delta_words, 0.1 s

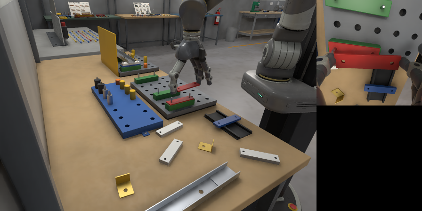R 126 306 733, 2 100 1, 80 -3 59, 114, tips 0 -72 176, 30 94 176, 0 65 178, -30 97 176. Base. Camera 1282, 1 48 87, 100 -3 0

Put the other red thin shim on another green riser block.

R left 38 up 6 away 33 cw 4 close 15t500517501i500500500m500473499r500500500 B500500500
